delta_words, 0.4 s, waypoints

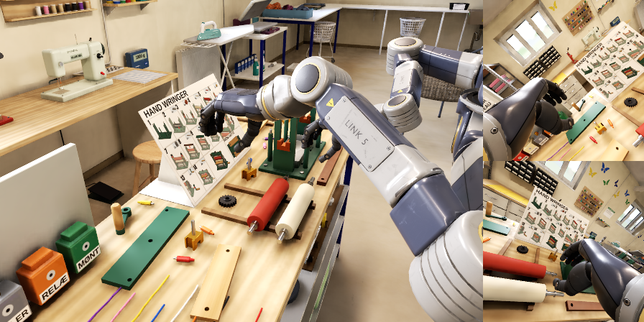R 191 431 875, -41 90 15, -68 -41 61, 42, tips 15 19 124, 21 75 125, 4 75 125, -12 76 122, -28 78 109. L -26 289 648, -33 90 27, 70 43 -57, 42, tips 15 -18 124, 21 -75 125, 4 -75 125, -13 -76 122, -27 -78 109. Base. Camera 600, 0 47 88, 100 0 0

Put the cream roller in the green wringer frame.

R left 44 down 64 near 63 tipaway 7 ccw 14 tipright 7 open 1t500500500m500499500l500500500 L right 1 away 1 open 1t500500500m500500500r500500500l500500500 B500502500
